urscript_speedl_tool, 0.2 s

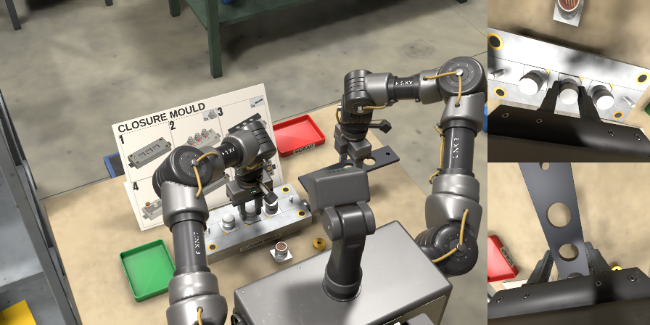R 246 1326 1247, 0 100 0, 41 0 -91, 58. L -21 1373 1136, 0 100 0, -91 0 -42, 33. Base. Camera 2299, -2 72 69, 100 3 0

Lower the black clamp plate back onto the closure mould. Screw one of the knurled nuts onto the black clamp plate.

speedl(in_tool([0.000, 0.000, 0.000, 0.00, 0.00, 0.00]), a=5) # right
rq_move(144) # right
speedl(in_tool([0.000, 0.000, 0.027, 0.00, 0.00, 0.00]), a=5) # left
rq_move(255) # left
set_base([0.000, 0.000, 0.00])
